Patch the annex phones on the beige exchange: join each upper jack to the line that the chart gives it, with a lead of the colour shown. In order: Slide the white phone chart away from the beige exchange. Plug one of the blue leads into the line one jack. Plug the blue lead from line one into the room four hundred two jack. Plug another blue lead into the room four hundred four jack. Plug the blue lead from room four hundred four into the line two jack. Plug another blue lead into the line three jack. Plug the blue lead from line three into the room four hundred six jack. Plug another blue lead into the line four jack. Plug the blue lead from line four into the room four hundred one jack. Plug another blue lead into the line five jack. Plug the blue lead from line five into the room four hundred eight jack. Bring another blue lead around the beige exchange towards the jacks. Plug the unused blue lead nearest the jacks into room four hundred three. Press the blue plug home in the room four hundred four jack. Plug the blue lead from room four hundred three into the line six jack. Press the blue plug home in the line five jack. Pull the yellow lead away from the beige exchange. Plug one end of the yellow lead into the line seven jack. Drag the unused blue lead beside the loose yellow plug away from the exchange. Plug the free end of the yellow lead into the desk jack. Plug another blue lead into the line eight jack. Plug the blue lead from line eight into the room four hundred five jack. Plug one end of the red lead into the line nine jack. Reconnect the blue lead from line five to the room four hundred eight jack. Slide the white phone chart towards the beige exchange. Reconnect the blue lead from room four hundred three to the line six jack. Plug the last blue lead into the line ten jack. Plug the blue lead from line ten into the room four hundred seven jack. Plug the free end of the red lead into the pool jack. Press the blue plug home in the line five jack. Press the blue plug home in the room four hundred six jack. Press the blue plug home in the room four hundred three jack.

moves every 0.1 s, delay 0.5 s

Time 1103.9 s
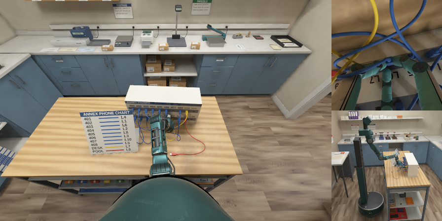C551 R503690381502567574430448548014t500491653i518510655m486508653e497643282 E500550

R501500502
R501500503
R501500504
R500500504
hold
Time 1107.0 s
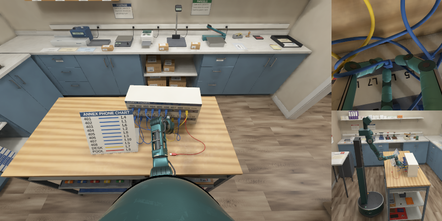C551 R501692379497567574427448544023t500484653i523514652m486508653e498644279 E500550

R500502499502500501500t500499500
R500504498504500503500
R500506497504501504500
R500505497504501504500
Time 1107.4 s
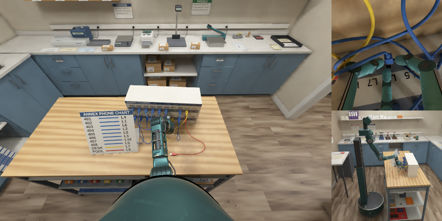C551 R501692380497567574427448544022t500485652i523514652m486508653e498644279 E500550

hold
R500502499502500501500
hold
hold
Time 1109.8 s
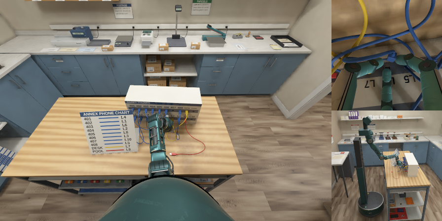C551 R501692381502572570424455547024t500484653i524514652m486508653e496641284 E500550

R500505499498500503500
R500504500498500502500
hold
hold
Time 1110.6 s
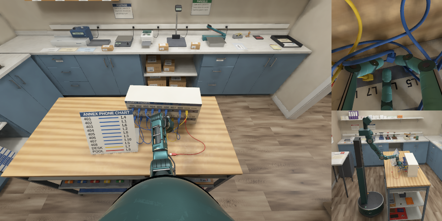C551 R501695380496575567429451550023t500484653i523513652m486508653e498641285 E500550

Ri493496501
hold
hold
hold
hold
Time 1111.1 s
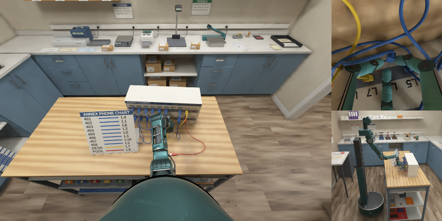C551 R501695380495575566429451550022t500484653i523513652m486508653e498641285 E500550

hold
hold
hold
hold
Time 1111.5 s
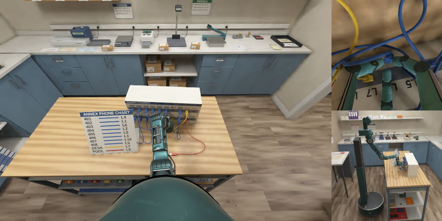C551 R500695380495575566429451550018t500484653i517510653m486508653e498641285 E500550

Rt500498500
hold
Rt500499500
hold
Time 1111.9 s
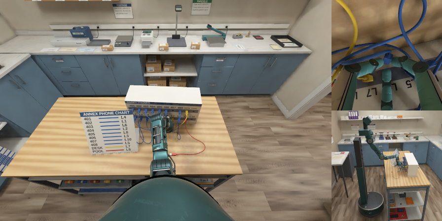C551 R500695380495575566429451550017t500484653i516509653m486508653e498641285 E500550

hold
hold
hold
hold
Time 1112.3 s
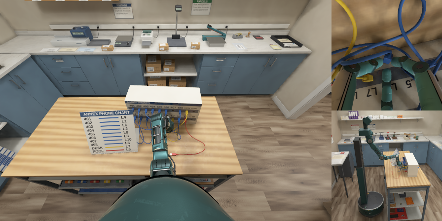C551 R501695380495575566429451550018t500482653i516509653m486508653e498641285 E500550

hold
R500500500497500500500
R500500500494500501500
R500501501493500501500
R500501501492500500500
R500501500491500500500
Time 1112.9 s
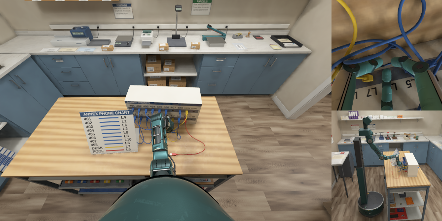C551 R501695380495575566429451550018t500482653i516509653m486508653e498641285 E500550

R500500500491500500500
R500501500492500501500
R500500500494500501500
R500500499495500500500
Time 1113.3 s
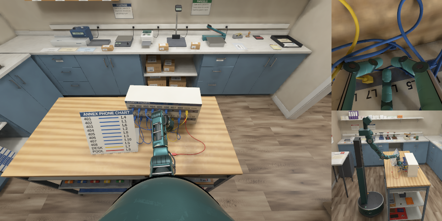C551 R500696380495579561429454554018t500482653i516509653m486508653e498639288 E500550

R500500500496500500500
R500500500497500500500
hold
hold
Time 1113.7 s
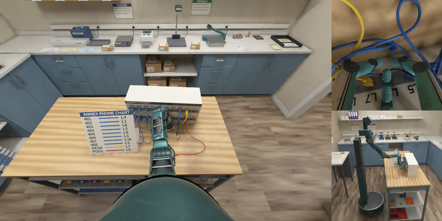C551 R500696380494586551429461559018t500482653i516509653m486508653e497634295 E500550

hold
hold
hold
Rt500502500i506504500
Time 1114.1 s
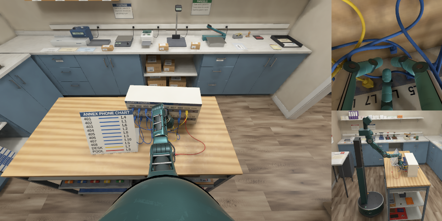C551 R500696380494588546429464561018t500482653i516509653m486508653e497631298 E500550

hold
hold
hold
Ri502501500
hold
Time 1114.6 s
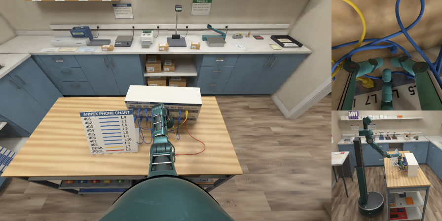C551 R501696380494588546429464561018t500482653i516509653m486508653e497631298 E500550

hold
hold
hold
R498499498
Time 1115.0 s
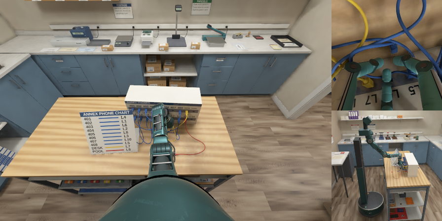C551 R501696380494588546429464561021t500484652i521512653m486508653e497631298 E500550

R497498497
R494499498
R492500500
R491501501
R491502502
R493506502
R496509501
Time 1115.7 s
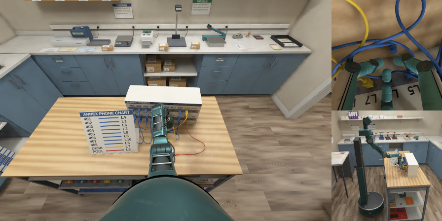C551 R500696379494588546429464561021t500484652i521512652m486508653e497632297 E500550

R498509499
R499508498
R499508498
R500508498
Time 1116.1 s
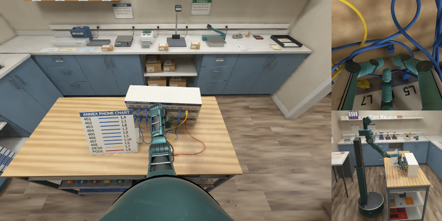C551 R497696379494588546430464561020t500484652i519511652m486508653e495631298 E500550

hold
hold
hold
Ri510506501
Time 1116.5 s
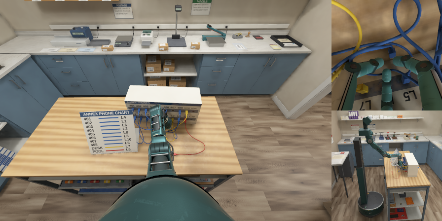C551 R497699379494588547430463561020t500484652i519511652m486508653e495631299 E500550

R499502500i513507501
Ri513507500
Ri511507500
hold
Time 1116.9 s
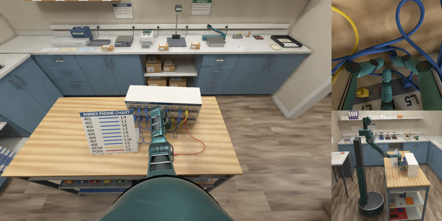C551 R497700379494588546429463561020t500484652i520511652m486508653e496631299 E500550

hold
hold
hold
hold
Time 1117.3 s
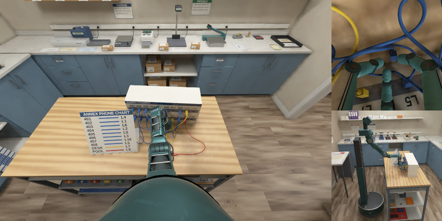C551 R497700379494588546429463561027t500484652i529516652m486508653e496631299 E500550

R498502500503500500500
R497503501505500500500
R497504501506500501500
R497503502507500501500
R497505501507500501500
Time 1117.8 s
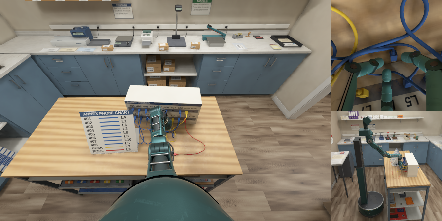C551 R497700379494588546429463561031t500484653i534520652m486508653e495631299 E500550

R497506500506500500500
R498506500505500500500
R498506500504500500500
hold
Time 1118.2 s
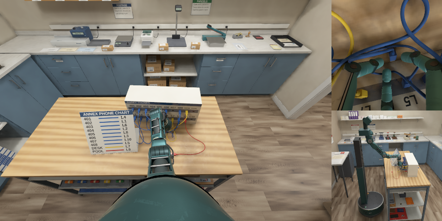C551 R496701380493585552430459558031t500484653i534520652m486508653e496633296 E500550

R499502500501500500500
hold
hold
Rt500508500i507504500
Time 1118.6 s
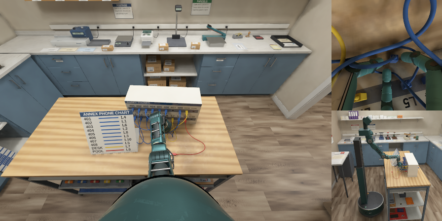C551 R496703380492581559430453555031t500484653i534520652m486508653e496636292 E500550

hold
hold
hold
hold
hold
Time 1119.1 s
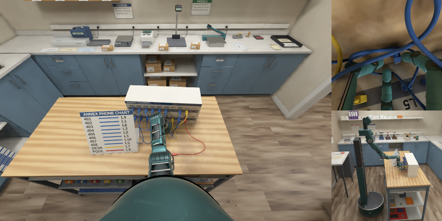C551 R496703380492580559431452554031t500484653i535520652m486508653e496637291 E500550

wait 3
R499501502502500499500
R499502503504500499500
R499503502505500499500
R499504502506500500500
R499504502506500500500
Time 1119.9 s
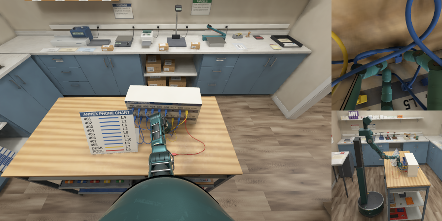C551 R496703380492580559431452554029t500492653i539522652m486508653e496637291 E500550

R499503502505500499500
R499503502
R499503501503500499500
hold
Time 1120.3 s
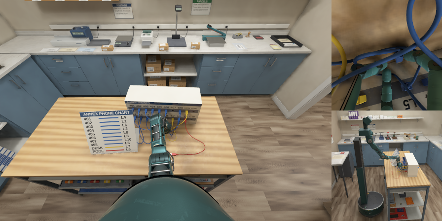C551 R496704381492577563430451552029t500492653i539522652m486508653e496638290 E500550

hold
hold
hold
R497501501500500500500
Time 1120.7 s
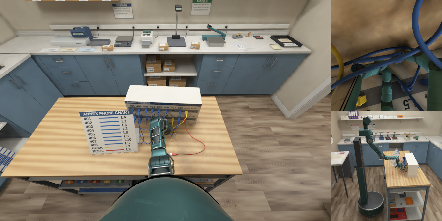C551 R495704382492573568430447549029t500492653i539522652m486508653e496639288 E500550

R494501501500500502500
R493501501500500502500
R494501500500500502500
R494501500500500502500
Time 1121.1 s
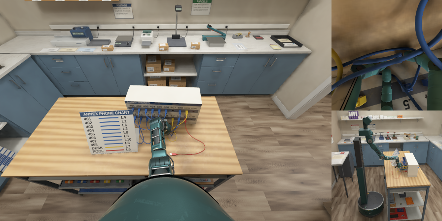C551 R495705382492572569430446548029t500492653i539522652m486508653e496640287 E500550

R494502500500500502500
R494501500501500502500
R494501500
hold
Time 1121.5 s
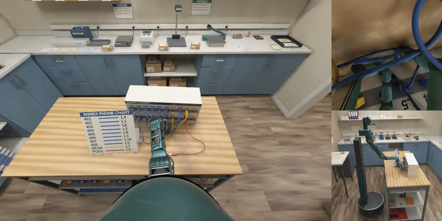C551 R494705382490572569432445548029t500492653i538522652m486508653e496639287 E500550

hold
hold
Ri490494501
hold
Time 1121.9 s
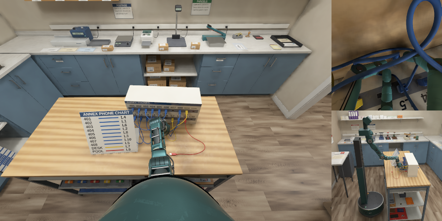C551 R492704382488571569434442548028t500492653i537522652m486508653e496640287 E500550

hold
hold
R499500501
hold
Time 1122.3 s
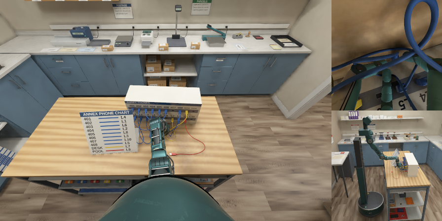C551 R492704382487571569434442548028t500492653i536521652m486508653e496640287 E500550

hold
hold
hold
hold
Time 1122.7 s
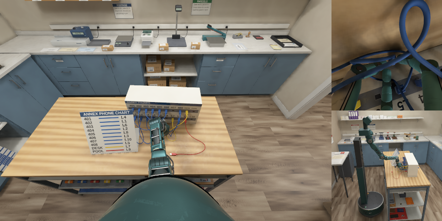C551 R492705382487571569434442548020t500492653i527515653m486508653e496640287 E500550

R500502501
hold
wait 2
Ri491495502
Ri489494500
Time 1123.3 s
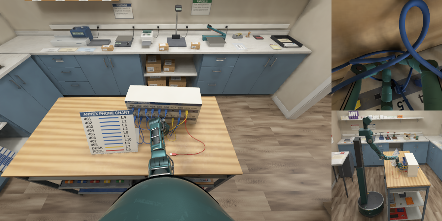C551 R491705382487571569434442548020t500492653i526515653m486508653e496640287 E500550

Ri487493498
Ri485491495
Ri483490493
Rt500501499i483490492
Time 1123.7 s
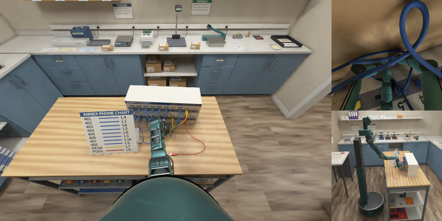C551 R491705382487571569434442547019t500492653i526515653m486508653e496639287 E500550

Rt500502498
Rt500504497
Rt500506497
R500501500
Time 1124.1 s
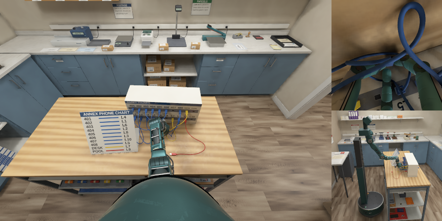C551 R491705382487571569434442547015t500491653i518511654m486508653e496639287 E500550

hold
hold
hold
R502500497
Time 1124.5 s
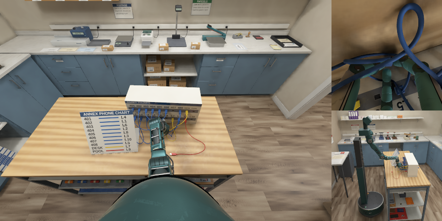C551 R491705383487571569434442547014t500490653i517510654m486508653e496640287 E500550

R504499494
R506497492
R508494491500501500500
R511492490500502500500
R513491490501502500500
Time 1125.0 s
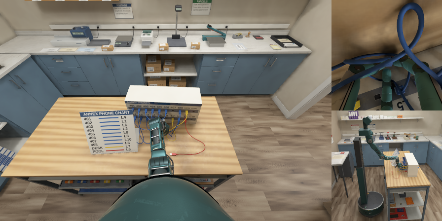C551 R491705382487571569434442547014t500490653i517510654m486508653e496640287 E500550

R513489492501502500500
R512488493501502500500
R510485495501502500500
R509485495501502500500
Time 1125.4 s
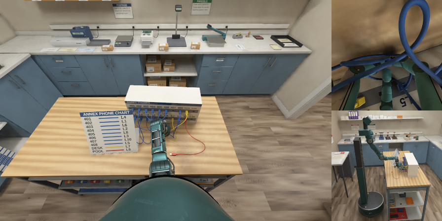C551 R494704379488571569434442548014t500489653i517510654m486508653e497642283 E500550

R507484498501502500500
R504486499501502500500
R502487499
R502489499500501500500
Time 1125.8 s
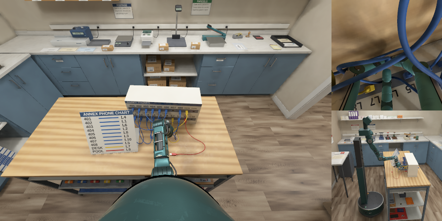C551 R499699376490570570436441549014t500489653i517510654m486508653e499644278 E500550

R501492500
R500494501
hold
hold
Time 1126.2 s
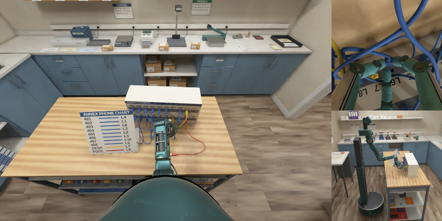C551 R502693375492569571437441550014t500489653i517510654m486508653e500645276 E500550

hold
R500501501502498496500
R500502501503495492500
R499504501504493490500
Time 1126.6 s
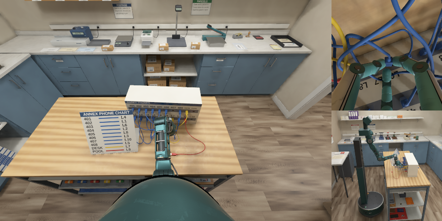C551 R502689374492570571438441551014t500489653i517510654m486508653e500645277 E500550

R499504502504492490500
R500505503505492490500
R500504503505493490500
R500504504504494491500
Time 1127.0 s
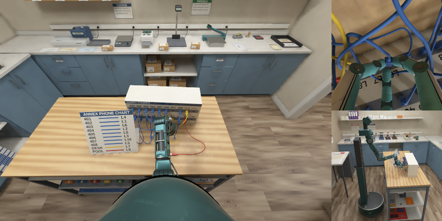C551 R502689375493569572436441550014t500489653i517510654m486508653e500645276 E500550

R500501505503496493500
R500501506
R500500507501499499500
R501500506
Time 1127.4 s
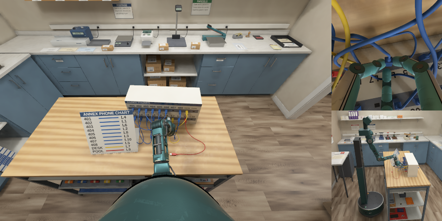C551 R502691376494565576423449539014t500489653i517510654m486508653e499646274 E500550

R501501504
R500500502
hold
hold
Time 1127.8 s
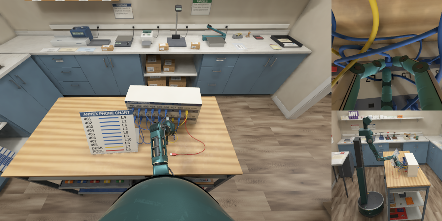C551 R502692378496562578416455532014t500489653i517510654m486508653e498647273 E500550

R500500500
hold
R500500502500500499500
R500500504501500499500
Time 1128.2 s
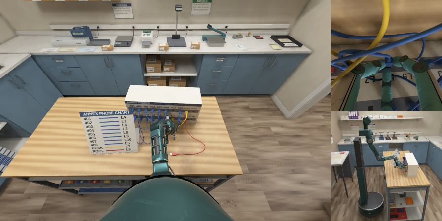C551 R502692380495562578416455531014t500489653i517510654m486508653e498646274 E500550

R500500505
R500501504
hold
hold
hold
